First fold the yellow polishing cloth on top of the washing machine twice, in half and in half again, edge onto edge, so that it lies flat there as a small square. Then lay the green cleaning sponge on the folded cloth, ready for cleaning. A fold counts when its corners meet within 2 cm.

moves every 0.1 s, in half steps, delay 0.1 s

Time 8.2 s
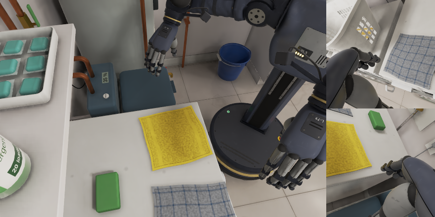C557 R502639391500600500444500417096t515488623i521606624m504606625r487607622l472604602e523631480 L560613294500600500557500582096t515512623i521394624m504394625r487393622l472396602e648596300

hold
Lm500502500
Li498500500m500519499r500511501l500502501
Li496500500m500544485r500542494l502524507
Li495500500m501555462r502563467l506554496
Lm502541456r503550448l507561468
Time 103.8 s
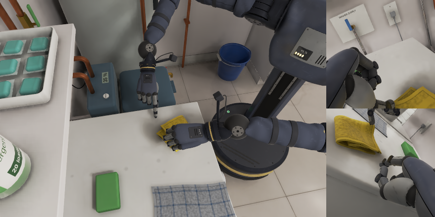C557 R489681373501595468502468405000t533578595i529610622m505540564r490538559l478538555e518612476 L504664328448583519584547526013t514489625i520467576m506457574r490460566l479461560e628626312

L503520488e504508500
L506520490e504512498
L506516490e508508496
L506512492e508508496
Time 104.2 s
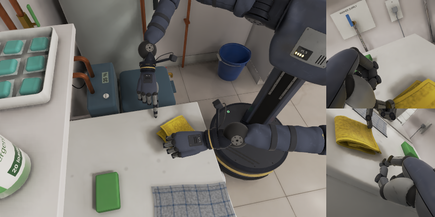C557 R489681373501595468502468405000t533578595i529610622m505540564r490538559l478538555e518612476 L505669325448583519584547526013t515489625i520467576m506457574r490460566l479461560e629628312

L504512494e506506498
L502510498e504504500
L502508498e504504500
Le502504500
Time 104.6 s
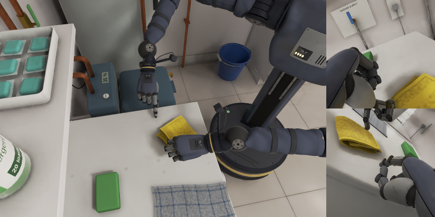C557 R489681373501595468502468405000t533578595i529610622m505540564r490538559l478538555e518612476 L505671324448583519584547527012t515489625i520467576m506457574r490460566l479461560e629629312

hold
hold
hold
R497486480506492498500
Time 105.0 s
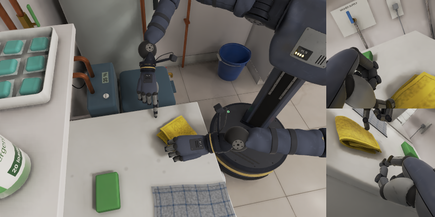C557 R489681373501595468502468405000t533578595i529610622m505540564r490538559l478538555e518612476 L505671324448583519584547527011t515488625i520467576m506457574r490460566l479461560e629629312

R494472456512486499500
R497470430514484499500
R501478418514484499500 L500502498
R507490424514484499500
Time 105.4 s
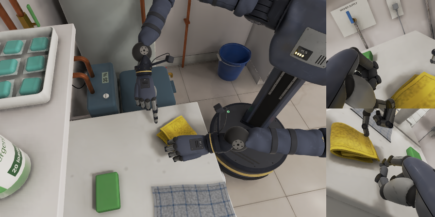C557 R488676361505597477512477404000t533578595i529610622m505540564r490538559l478538555e512600458 L505671324448583519584547527011t516488625i520467576m506457574r490460566l479461560e629629312

R511504440512486499500
R510516464508492500500
R507522484
R502522496
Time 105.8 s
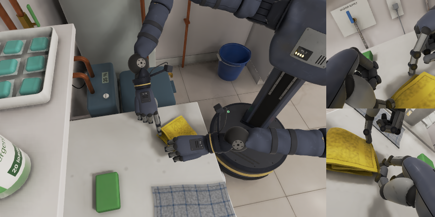C557 R490678352507599484519483403000t533578595i529610622m505540564r490538559l478538555e510598445 L505671324448583519584547527011t516488625i520467576m506457574r490460566l479461560e629629312

R500518502
R500512508
R499504512
R501502514
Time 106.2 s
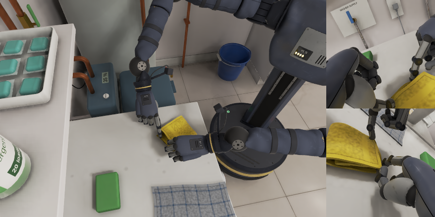C557 R491681353506598484519483403000t533578595i529612621m505540564r490538559l478538555e510600446 L505671324448583519584547527011t516488625i520467576m506457574r490460566l479461560e629629312

R501502516i500498501
Ri500497501
hold
Ri499496501
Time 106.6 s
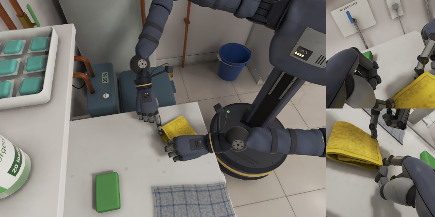C557 R491681355507598483519483403000t533578595i529611621m505540564r490538559l478538555e510600448 L505671324448583519584547527011t516488625i520467576m506457574r490460566l479461560e629629312

Ri499496501
R500500500
R500494500
R498486500i500497501
R494480498
R486478495i501500500
